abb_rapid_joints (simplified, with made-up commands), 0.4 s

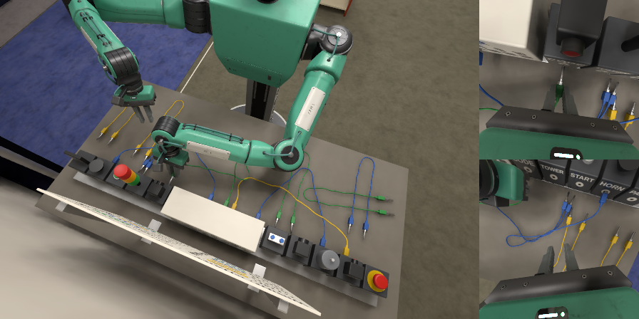R joints 101 68 -93 129 89 -81 34, 484 -282 156, 23 12 -97, 44 -90 0, 21. L joints 73 -1 -76 82 54 -98 77, 607 -130 59, 29 1 -96, 1 -100 0, 14. Torso joints 565. Base. Camera 784 187 819, -38 -13 -91, -37 93 2
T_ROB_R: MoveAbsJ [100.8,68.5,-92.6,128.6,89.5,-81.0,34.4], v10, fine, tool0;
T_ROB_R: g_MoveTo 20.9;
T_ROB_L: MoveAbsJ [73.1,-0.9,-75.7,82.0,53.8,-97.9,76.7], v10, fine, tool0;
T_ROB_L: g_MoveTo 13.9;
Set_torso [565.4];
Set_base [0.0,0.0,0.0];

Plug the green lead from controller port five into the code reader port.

T_ROB_L: MoveAbsJ [73.4,-1.3,-75.5,80.0,53.8,-97.1,75.2], v30, fine, tool0;
T_ROB_L: g_MoveTo 0.0;
